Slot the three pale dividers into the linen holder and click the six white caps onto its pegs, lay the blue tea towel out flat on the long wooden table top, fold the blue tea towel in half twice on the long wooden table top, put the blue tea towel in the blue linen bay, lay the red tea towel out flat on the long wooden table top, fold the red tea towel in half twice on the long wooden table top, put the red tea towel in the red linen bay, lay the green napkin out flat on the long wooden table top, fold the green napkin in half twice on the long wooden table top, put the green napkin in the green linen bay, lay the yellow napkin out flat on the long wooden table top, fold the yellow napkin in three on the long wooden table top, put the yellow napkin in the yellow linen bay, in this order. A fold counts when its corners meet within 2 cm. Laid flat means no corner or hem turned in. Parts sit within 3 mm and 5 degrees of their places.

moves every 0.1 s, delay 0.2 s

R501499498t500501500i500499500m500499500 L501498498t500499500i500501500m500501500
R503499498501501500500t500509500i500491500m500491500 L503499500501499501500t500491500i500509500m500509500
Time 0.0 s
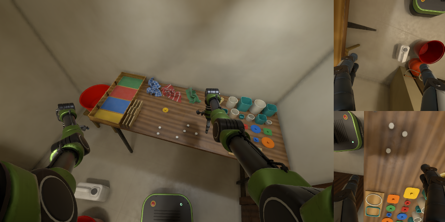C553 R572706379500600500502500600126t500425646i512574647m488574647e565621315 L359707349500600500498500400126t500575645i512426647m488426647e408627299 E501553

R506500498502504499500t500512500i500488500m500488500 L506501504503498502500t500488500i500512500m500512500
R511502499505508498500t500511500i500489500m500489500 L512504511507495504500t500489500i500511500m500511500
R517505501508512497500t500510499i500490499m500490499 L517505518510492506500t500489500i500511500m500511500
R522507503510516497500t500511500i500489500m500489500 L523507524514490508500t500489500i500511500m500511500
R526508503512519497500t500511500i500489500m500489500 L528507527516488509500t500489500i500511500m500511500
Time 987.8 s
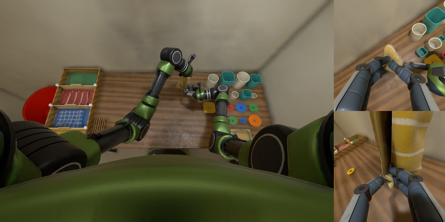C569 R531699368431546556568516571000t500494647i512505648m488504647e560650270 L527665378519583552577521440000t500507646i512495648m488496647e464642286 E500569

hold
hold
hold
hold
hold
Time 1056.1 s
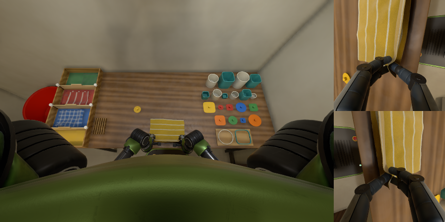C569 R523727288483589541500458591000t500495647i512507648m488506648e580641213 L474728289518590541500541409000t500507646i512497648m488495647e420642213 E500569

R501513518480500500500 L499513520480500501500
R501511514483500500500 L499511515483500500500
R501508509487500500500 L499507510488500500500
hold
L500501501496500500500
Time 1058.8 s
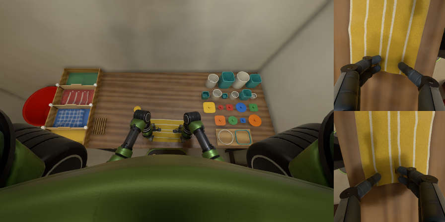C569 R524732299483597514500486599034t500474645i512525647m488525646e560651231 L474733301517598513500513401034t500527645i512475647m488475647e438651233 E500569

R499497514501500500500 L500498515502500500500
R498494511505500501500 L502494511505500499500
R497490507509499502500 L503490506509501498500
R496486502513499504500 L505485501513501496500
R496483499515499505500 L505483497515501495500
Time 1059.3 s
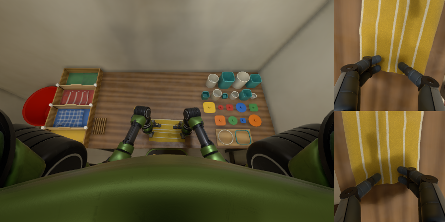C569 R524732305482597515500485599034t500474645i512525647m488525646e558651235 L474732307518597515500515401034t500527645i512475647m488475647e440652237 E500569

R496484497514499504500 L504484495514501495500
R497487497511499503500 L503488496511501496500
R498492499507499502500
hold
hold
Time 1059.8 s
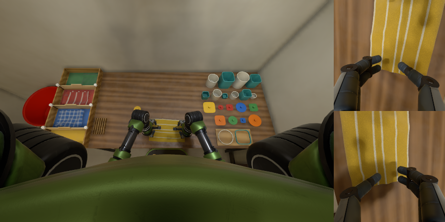C569 R522726306477592531499468595034t500474645i512525647m488525646e562649227 L476727308523593530500531405034t500527645i512475647m488475647e437650228 E500569

hold
L500499499
hold
hold
hold
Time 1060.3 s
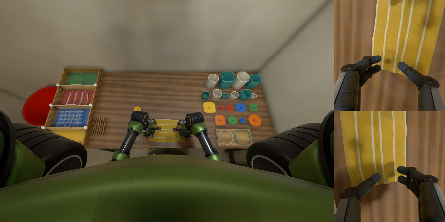C569 R522725306476591533499466594034t500474645i512525647m488525646e563649225 L476726307524591533500534406034t500527645i512475647m488475647e436650226 E500569

R500499498
L500499499
hold
hold
L500500499
hold
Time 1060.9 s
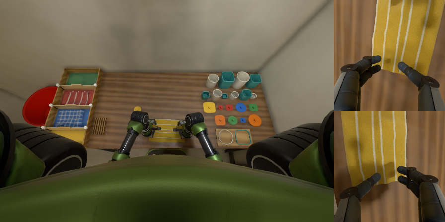C569 R522725305476591533499465594034t500474645i512525647m488525646e563649224 L476726307524591533500534406034t500527645i512475647m488475647e436649226 E500569

hold
R497503497503500500500t500492500i500508500m500508500 L502503497504500500500t500507500i500492500m500492500
R494507495507500500500 L505506495507500500500
R492510492509500500500 L507510493510500500500
R491511491510500500500 L507512492510500500500t500503500
R493511492508500500500 L505511493508500500500
R496510494 L503509495
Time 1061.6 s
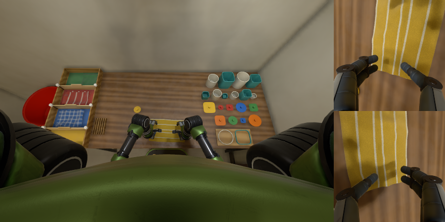C569 R520727304476589539499460591048t500467645i512532647m488532646e565648222 L478728306524589539500540408048t500533645i512468647m488468647e434649223 E500569

R498509497 L501508497
R500508497 L501508498
R500507497 L501506498
R500505496 L501505497
R499503495 L500502495
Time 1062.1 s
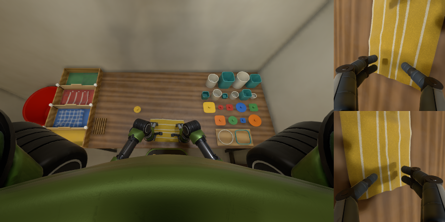C569 R519731303476587544499454589049t500466645i512533647m488533646e568647221 L479731305524587544500545411050t500534645i512467647m488467647e431648222 E500569

R499501494 L500501494
R499501494 L500500493
R500501494 L500500494
Rt500498501
hold
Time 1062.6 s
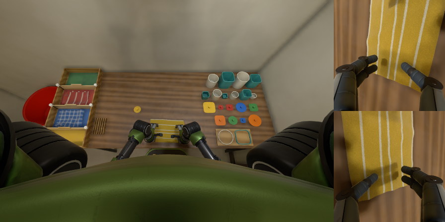C569 R518732301476587544499455589048t500467645i512533647m488533646e569647220 L479732303524587544500545411049t500534645i512467647m488467647e431647221 E500569

Rt500497501 Lt500501500
Rt500496501
Rt500495501 L500500499
hold
Lt500502500
R500501498t500494500 L500501497
R500501496 L500501495
R500501493t500494500 L499501492t500502501
R500501490t500494501 L499500489
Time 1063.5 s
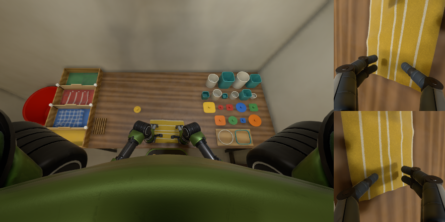C569 R519732300476587544499455589048t500468646i512533647m488533646e570647220 L479732302524587544500545411049t500534645i512467647m488467647e430647220 E500569

R500501488 L499500488
R500502487t500494501 L500500487
R501502487 L500501487
R501502487 L499501487t500504500
R501502488 L499501489
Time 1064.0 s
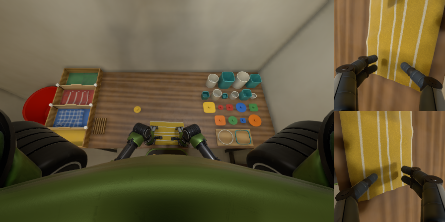C569 R518732297476587544499454589049t500466645i512533647m488533646e572646218 L479732299524587544500545411049t500533646i512467647m488467647e428646218 E500569

R500502490 L500501491
R500502493 L500500494
Lt500505501
Rt500493501
hold
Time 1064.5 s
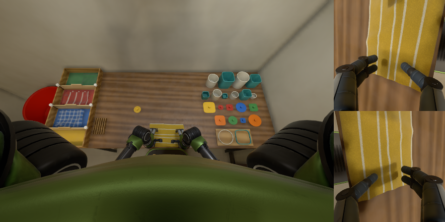C569 R519732293476587544499454589049t500467645i512533647m488533646e575644217 L479732295524587544500545411049t500533645i512467647m488467647e425645216 E500569

hold
R500502497 L501501498
R500502495 L501502496
R500502492t500492501 L501502492
R500502490 L500502490
R501502488 L499501487
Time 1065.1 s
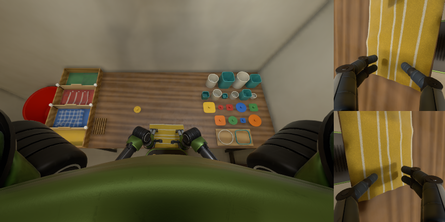C569 R518732292476587544499455589049t500467645i512533647m488533646e575644217 L479732294524587544500545411049t500533646i512467647m488467647e425645216 E500569

R501502487 L499501486t500506500
R501502486 L499502486
R501502487 L500502487t500506500
R500502488 L500502489
R500502491 L500501491t500506501
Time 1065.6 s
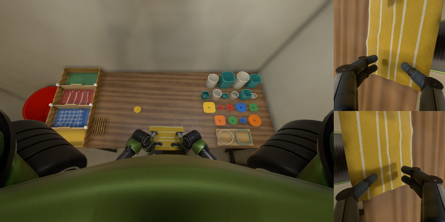C569 R518732288476587544499455589049t500466645i512533647m488533646e578643216 L478732289524587544500545411049t500533645i512467647m488467647e421643215 E500569

R500502493 L500501494
Rt500492501 Lt500507501
hold
hold
hold
